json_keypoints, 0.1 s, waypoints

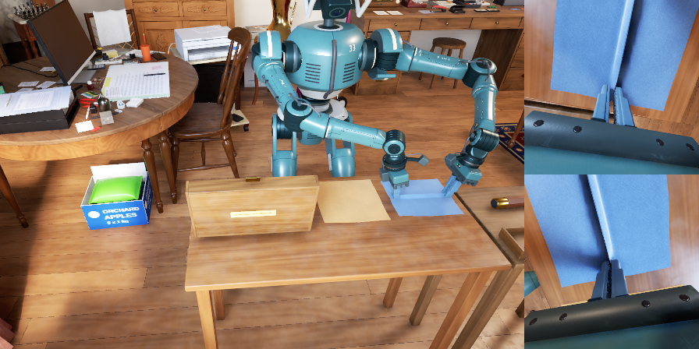R 454 176 775, 0 24 -97, 100 -1 0, 3. L 457 354 775, 0 -24 -97, -100 2 0, 8. Base. Camera 1341 -342 1529, -81 7 -59, 8 100 0
{"right": {"points": [453.8, 147.1, 891.6, 442.2, 176.3, 775.2, 465.4, 175.9, 775.1]}, "left": {"points": [457.1, 382.6, 891.6, 442.7, 354.0, 775.1, 470.7, 353.5, 775.2]}, "base": [0.0, 0.0, 0.000]}

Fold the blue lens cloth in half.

{"right": {"points": [454.6, 146.5, 887.6, 444.4, 175.6, 771.1, 465.8, 175.0, 771.1]}, "left": {"points": [457.4, 383.5, 888.6, 445.5, 354.8, 772.1, 468.6, 354.2, 772.2]}, "base": [-0.2, 0.2, 0.001]}
